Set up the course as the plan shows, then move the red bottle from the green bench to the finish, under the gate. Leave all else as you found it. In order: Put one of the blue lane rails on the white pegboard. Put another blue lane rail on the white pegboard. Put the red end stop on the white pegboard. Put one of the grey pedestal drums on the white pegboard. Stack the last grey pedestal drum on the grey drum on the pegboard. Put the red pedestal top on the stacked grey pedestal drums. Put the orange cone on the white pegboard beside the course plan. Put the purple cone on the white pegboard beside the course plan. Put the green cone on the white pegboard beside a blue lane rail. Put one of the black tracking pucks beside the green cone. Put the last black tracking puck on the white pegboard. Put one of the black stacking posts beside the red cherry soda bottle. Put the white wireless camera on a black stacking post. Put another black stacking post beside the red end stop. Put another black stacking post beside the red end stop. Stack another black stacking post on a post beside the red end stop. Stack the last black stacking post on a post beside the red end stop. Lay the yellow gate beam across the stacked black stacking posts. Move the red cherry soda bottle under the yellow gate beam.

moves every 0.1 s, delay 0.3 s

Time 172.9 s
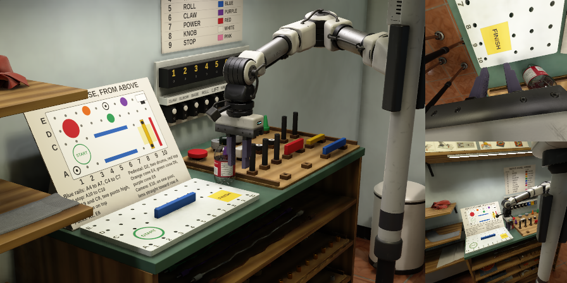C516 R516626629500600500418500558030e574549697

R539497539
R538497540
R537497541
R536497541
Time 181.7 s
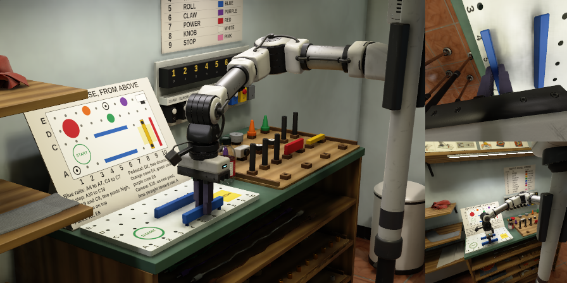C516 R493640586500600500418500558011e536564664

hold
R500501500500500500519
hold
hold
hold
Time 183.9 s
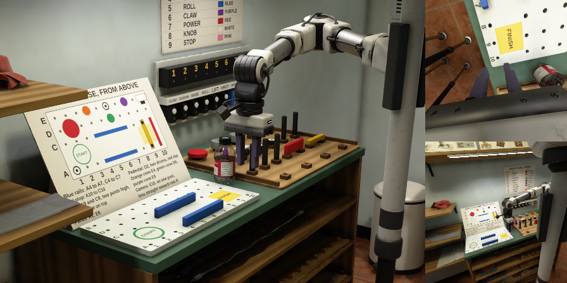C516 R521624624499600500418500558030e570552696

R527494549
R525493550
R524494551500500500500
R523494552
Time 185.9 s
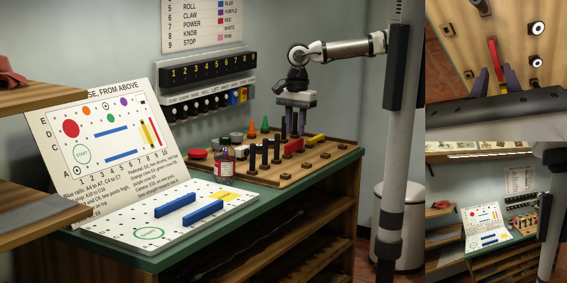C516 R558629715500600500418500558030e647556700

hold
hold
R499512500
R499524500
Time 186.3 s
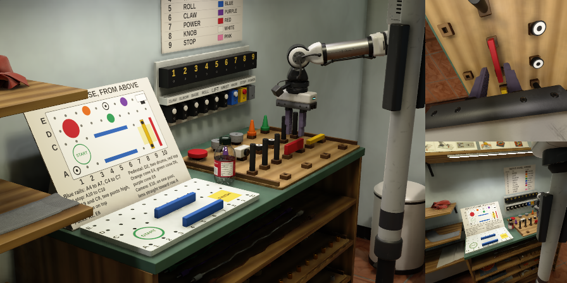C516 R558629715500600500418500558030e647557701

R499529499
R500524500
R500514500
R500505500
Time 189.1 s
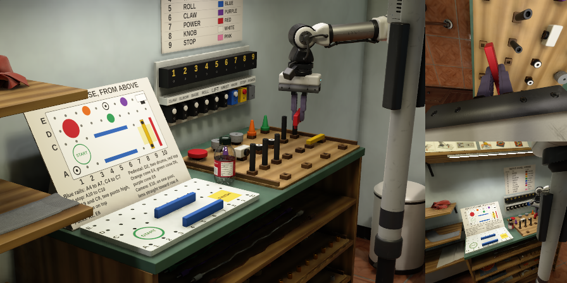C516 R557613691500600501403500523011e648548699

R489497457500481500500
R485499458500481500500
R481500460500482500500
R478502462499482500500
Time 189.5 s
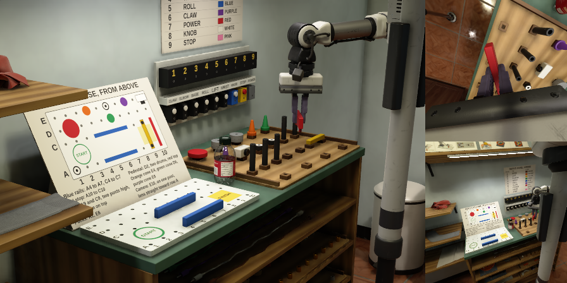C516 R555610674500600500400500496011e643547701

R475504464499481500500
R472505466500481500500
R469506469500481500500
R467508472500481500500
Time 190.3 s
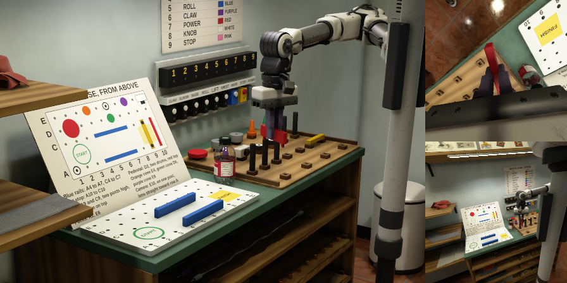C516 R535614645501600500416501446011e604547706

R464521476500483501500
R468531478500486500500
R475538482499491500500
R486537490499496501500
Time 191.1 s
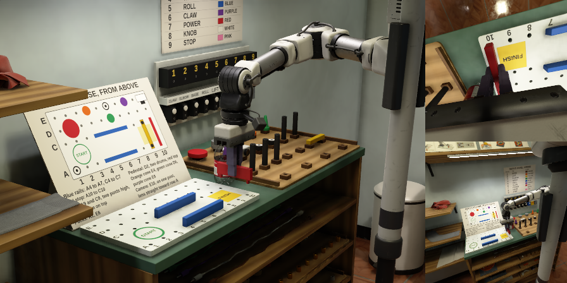C516 R511634628500600500442500418011e570558696

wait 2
R500501501
R500503502
R500505502e501505501
R500505501e500506499
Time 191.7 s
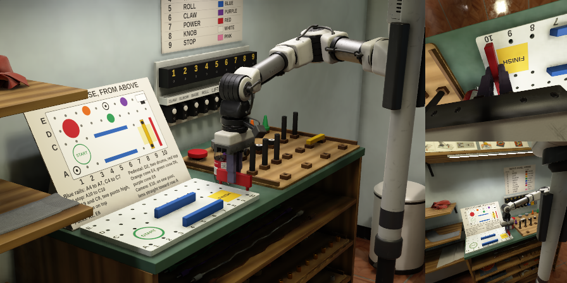C516 R511636628500600500442500418011e569561696

R500505500e500504500
R500505500e500503500
R501506500
R501506500
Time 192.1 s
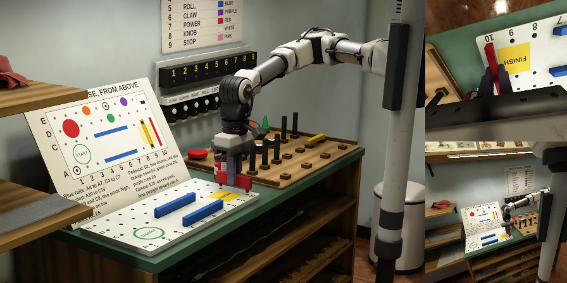C516 R511638629500600500442500418011e570562696

R500506500
R500506500
R500504500
hold
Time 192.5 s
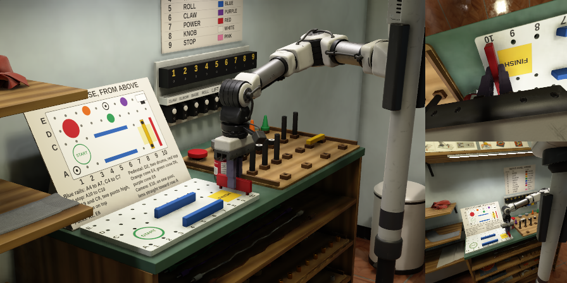C516 R511640629500600500442500418011e570563696

hold
R500501500500500500540
R500501500500500500540
R500501500500500500540
R500501500500500500540
R500501500500500500540
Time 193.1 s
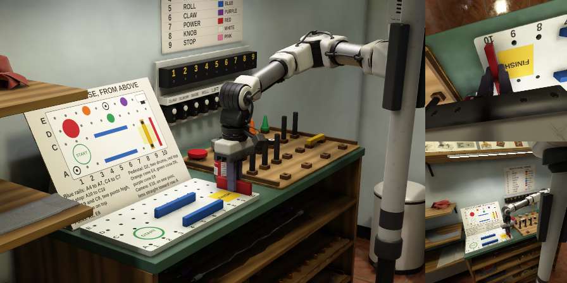C516 R511642629500600500442500418011e570564696

R500500500500500500531
hold
hold
hold
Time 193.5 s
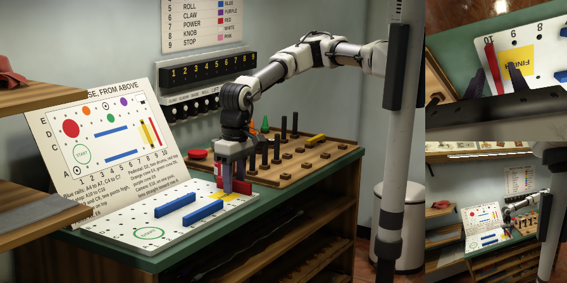C516 R511642629500600500442500418051e569564696

hold
R500492500
R500478500
R501462503
R503452509
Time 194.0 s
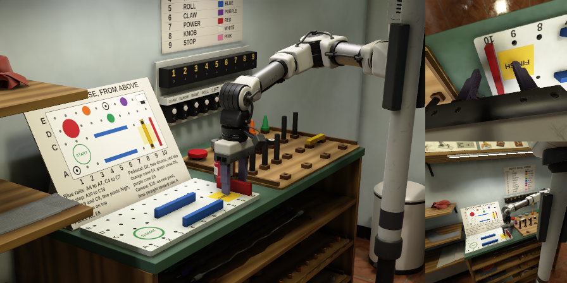C516 R511642629500600500442500418062e569564696

R507451519501500501500
R511457530502500502500
R516465539502500503500
R519475546502500503500
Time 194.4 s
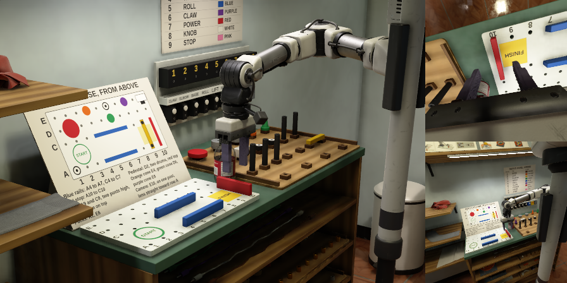C516 R512626631499600500442500418062e572557697

R520483550503500503500e552495513
R519489552503500503500e552499510
R516493554502500503500
R513496556502500503500
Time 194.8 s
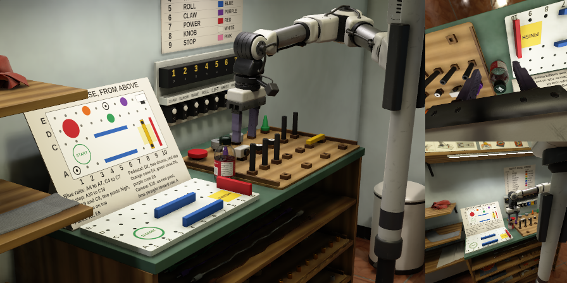C516 R519613647495600503442499418062e589548703

R506498557503500503500
R499501557503500503500
R492504556503500503500
R486507555503500503500
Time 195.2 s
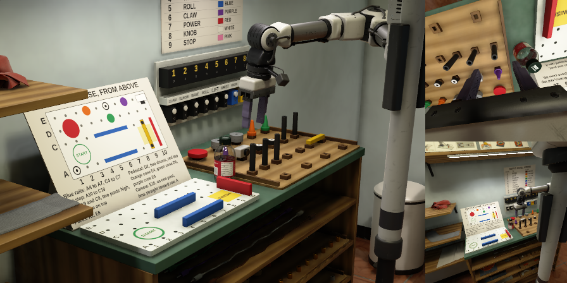C516 R525610670491599506443499418062e610548706

R480509553503500503500
R474511550503500503500
R471512549503500503500
R469513548503500504500
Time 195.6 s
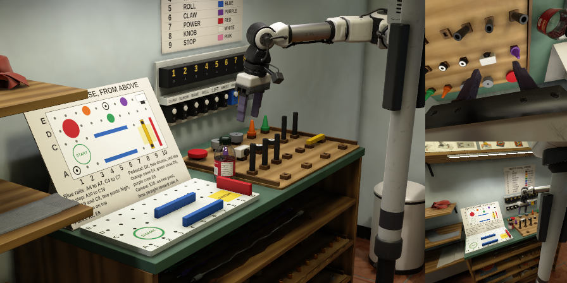C516 R520612693486599509443500418062e618550706

R470517546
R472524541502501503500
R477528531
R487529517
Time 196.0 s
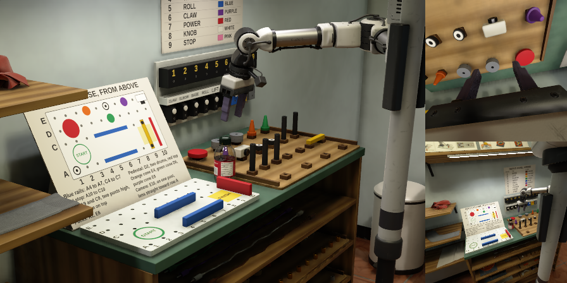C516 R509617713482598512443500418062e611555707

R494523505
R499513500
hold
hold
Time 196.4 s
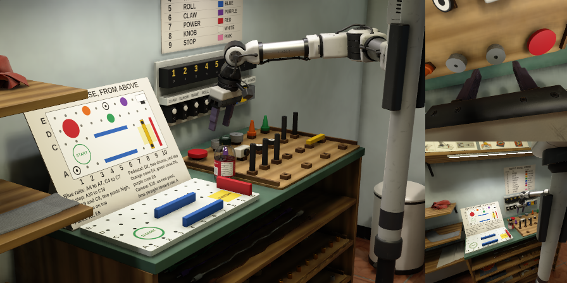C516 R501627724481597513442500418062e603561707

hold
R498512500
R498523500e497516499
R498528499
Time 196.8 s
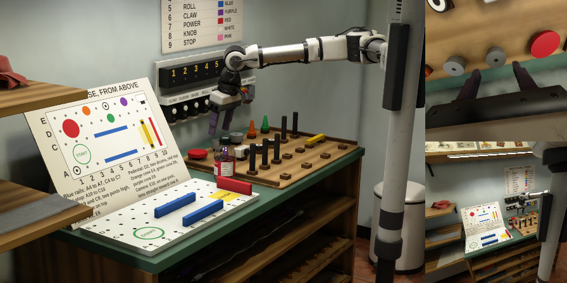C516 R501629724480597514442500418062e603563707

R499523499
R500514500
hold
hold
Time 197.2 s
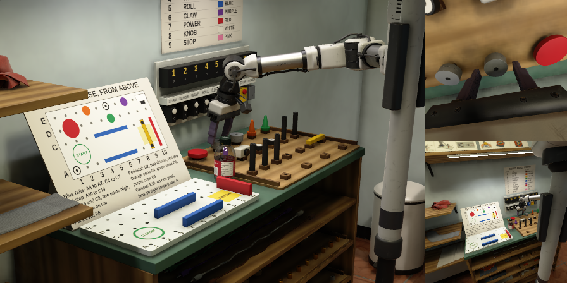C516 R500638724480597514442500418062e602568706

hold
R500500500500499500460
R500500500500499500460
R500500500500500500460
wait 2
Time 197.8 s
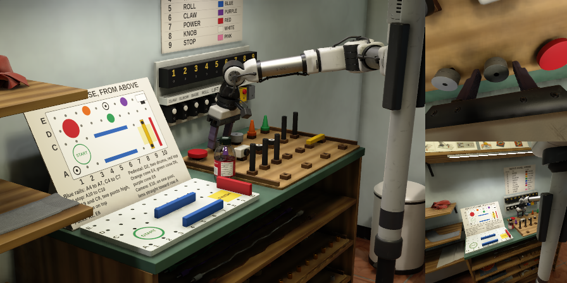C516 R501640724480597514443500418062e602569706

R500500500500500500460
R500500500500500500490
R500500500500500500490
R500500500500500500490
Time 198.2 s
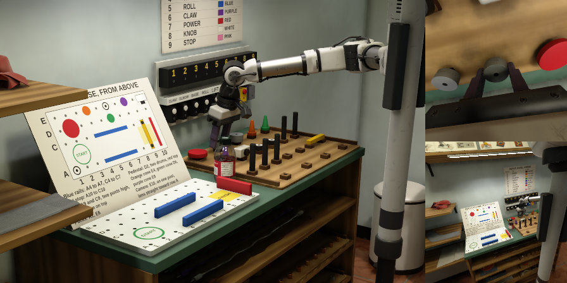C516 R501640724480597514443500418044e602569706

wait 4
R500488499
R499476496
R496468483
R493469468
R491476454
R490484448
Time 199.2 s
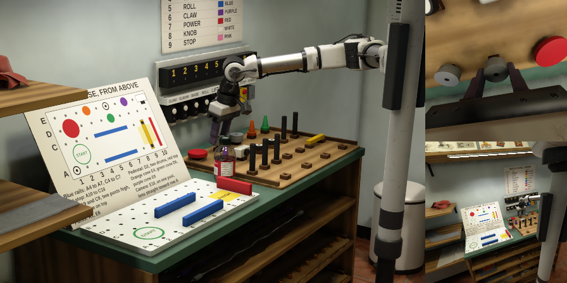C516 R500636723480597514443500418043e602567706

R489491445
R489492445
R489493444
R489493444e475496494
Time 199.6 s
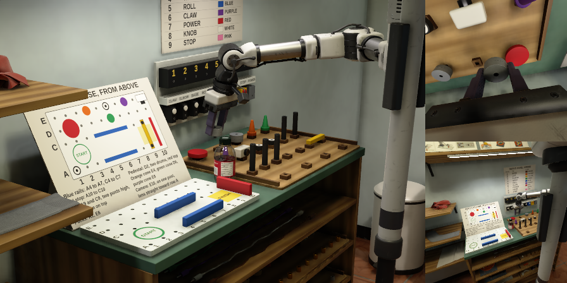C516 R497626706480597514442500418043e599561706

R488493445e471497492
R487494445e470498491
R485494445e465499488
R485496445
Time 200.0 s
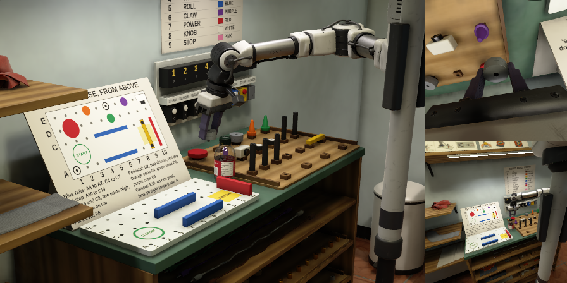C516 R493623683480597514442500418043e591558704

R483497446
R482499447
R480499447
R480500447
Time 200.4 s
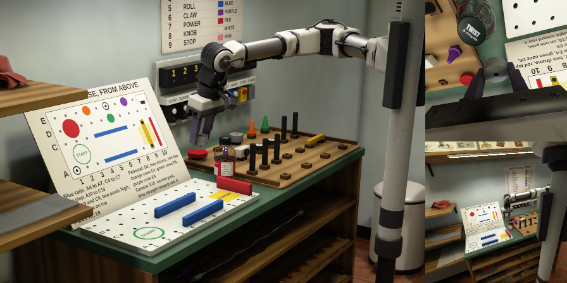C516 R487620661480597514442500418043e577557700

R479501448
R477502448500500500500
R475504449
R474504449
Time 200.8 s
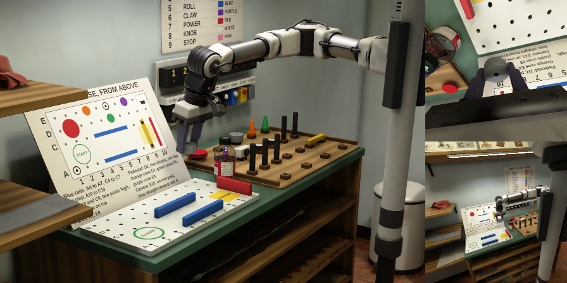C516 R480620639480597514442500418043e560557690

R474505450
R473506450
R473507451e471509455
R472507451
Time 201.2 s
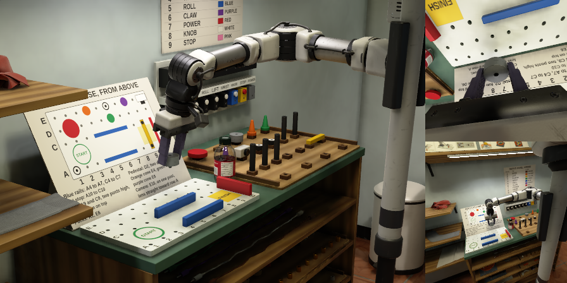C516 R470621618481597514442500418043e544558675

R472507451
R472508452
R475516455
R478523461
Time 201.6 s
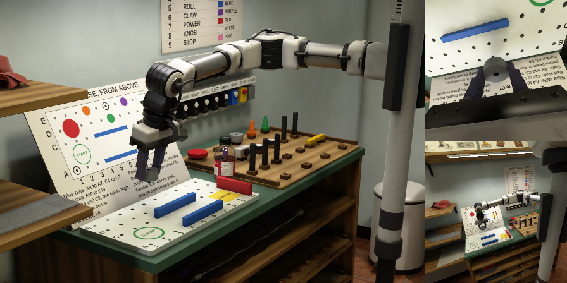C516 R459624597481597514442500418043e532561656

R486528476
R493526490
R498517499
hold
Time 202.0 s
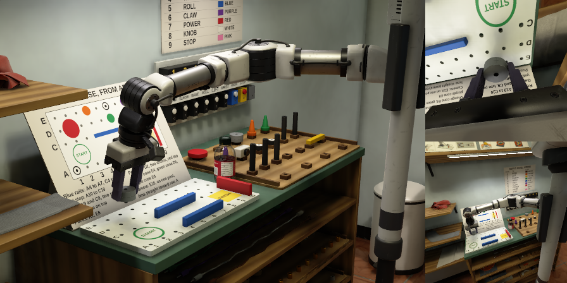C516 R449630578481597514442500418043e525565634

hold
R500500501501500500500
hold
R501500500
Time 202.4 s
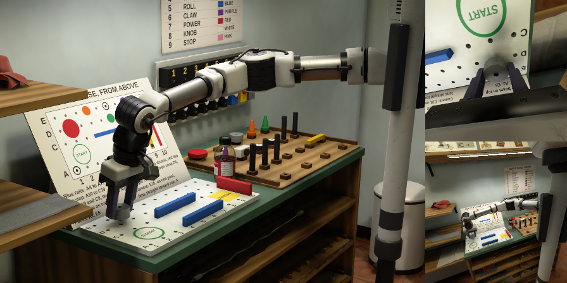C516 R448637575480597513442499418043e524568630

R501501498
R501502497
R501504497499500500500
R501505499
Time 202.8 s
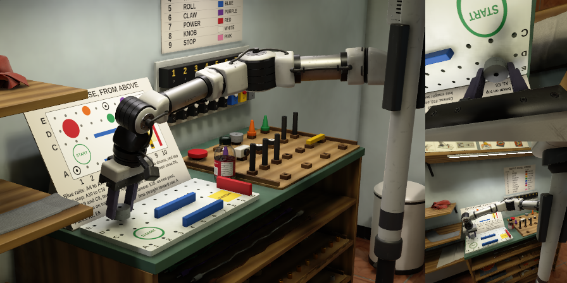C516 R448637576480597514442500418043e524568630

R500506500
R500507500
R500507500
R500506500
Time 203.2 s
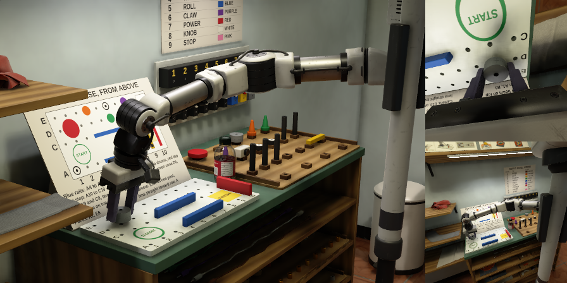C516 R448639575480597513442499418043e524569630

R500503500
hold
hold
R500501500500500500519
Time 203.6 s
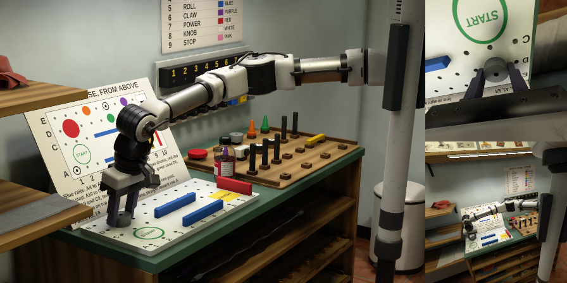C516 R448641575480597513442499418043e524570629

hold
hold
hold
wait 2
R500492501
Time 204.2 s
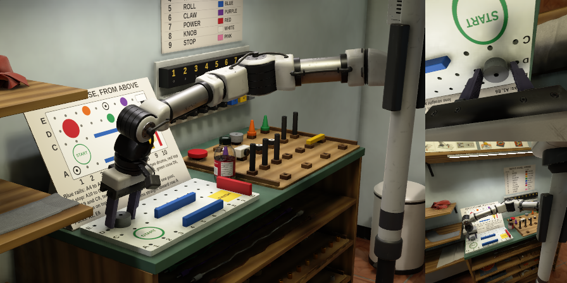C516 R448642575480597513442499418061e524571629

R500478501
R503467509
R510465524
R516472539
R519481547e514491552
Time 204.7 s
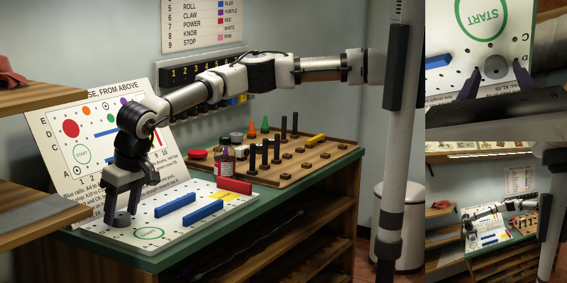C516 R448638575480597513442499418062e524569630

R521488550
R521490552
R522491552
R521491552
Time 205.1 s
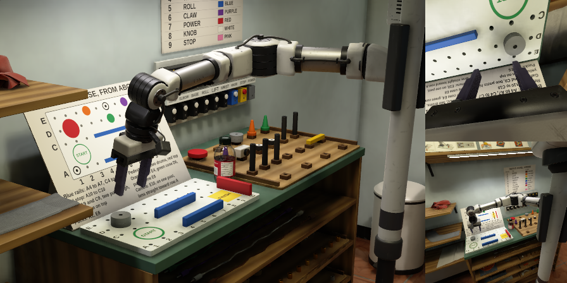C516 R453626588479597514442499418062e528562646

R521491552
R521491552
R521492552
R521493551
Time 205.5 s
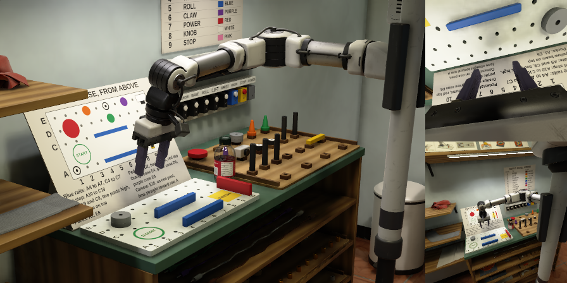C516 R462622610479597514443499418062e538559666

R521494551e535499532
R521494552
R522495552
R521495552
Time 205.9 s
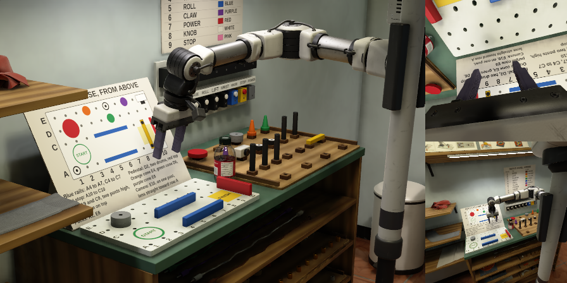C516 R470619631479597514443499418062e551556682

R521496552
R521497552
R521498552
R521499552
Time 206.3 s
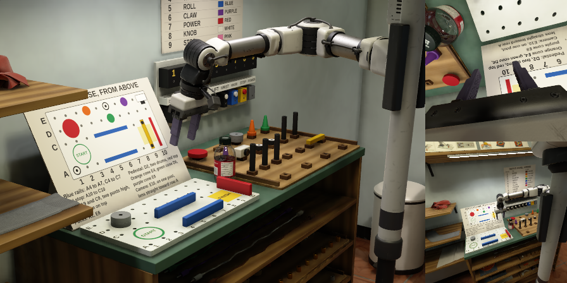C516 R479617652480597514443500418062e567556694

R521500552
R522501553e536504511
R521501553e534506509
R521502553
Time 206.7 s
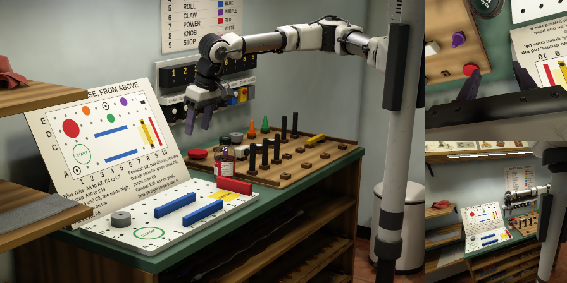C516 R487616674480597514443500418062e583555702

R521503552
R522504552
R521503552
R521503552
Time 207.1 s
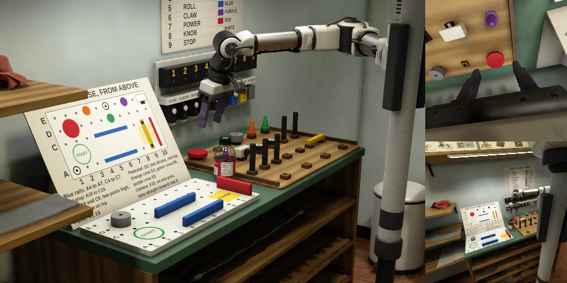C516 R496616696480597514443500418062e597557706

R521504552
R522505552
R521508550
R519515547
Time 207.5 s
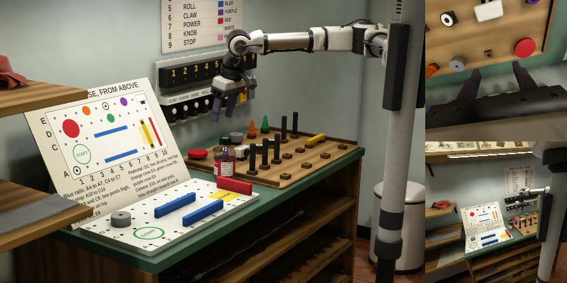C516 R504617717480597514443500418062e607558707

R515522537
R509525521
R503521507
R500512501
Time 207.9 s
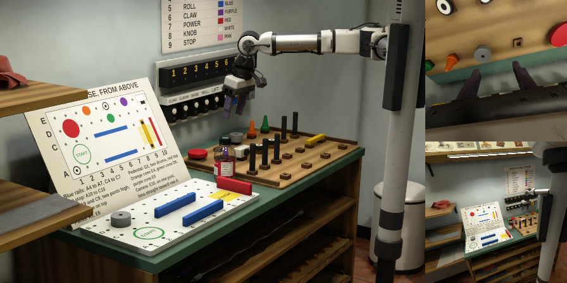C516 R513621738480597513443500418062e612561707

hold
hold
hold
R500512500
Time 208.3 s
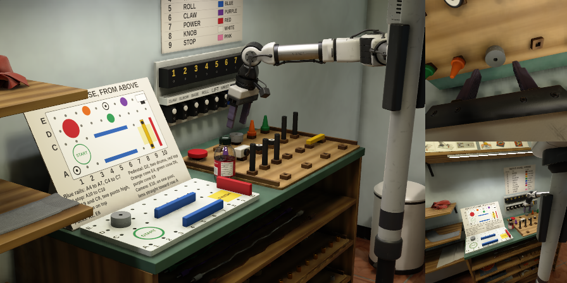C516 R515629743480597514443500418062e613565707

R500524499
R500529499
R500523500
R500513500
